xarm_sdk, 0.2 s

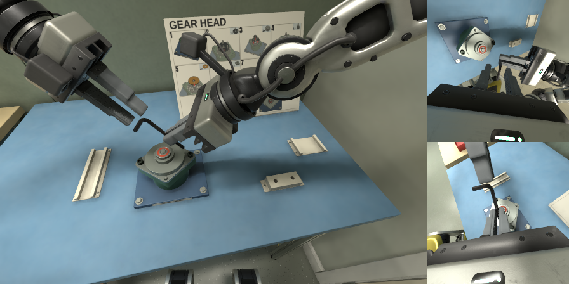R 333 72 166, 10 75 -65, 99 -14 0, 6. L 340 131 216, -10 -62 -78, -11 -77 62, 30. Base. Camera 118 0 393, 66 -1 -75, -1 -100 0
right.set_servo_cartesian([333.4, 72.4, 166.3, -179.9, -49.5, 82.0])
right.set_gripper_position(43)
left.set_servo_cartesian([339.8, 130.6, 215.8, 141.5, 0.3, -8.4])
left.set_gripper_position(235)
base.move(0.0, 0.0, 0.0)

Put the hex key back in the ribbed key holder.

right.set_servo_cartesian([336.5, 57.6, 166.6, -181.5, -47.6, 92.2])
right.set_gripper_position(0)
left.set_servo_cartesian([333.7, 159.8, 220.5, 146.9, 1.0, -5.9])
base.move(-0.2, 0.0, 0.0)
